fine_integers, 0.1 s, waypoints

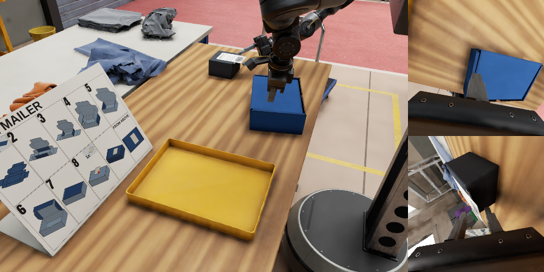R 617 -155 83, 75 56 -35, -43 0 -91, 40. L 409 226 136, 12 -22 -97, 23 -94 24, 0. Base. Camera 257 1105 635, 32 -73 -60, -92 -40 0
61722,-15535,8311,-16181,10945,-4439,4000,40894,22594,13588,28832,3566,1425,0,0,0,0

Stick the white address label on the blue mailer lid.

61709,-15561,8323,-16220,10910,-4427,0,40941,22535,13621,28811,3524,1418,0,-5,3,-2
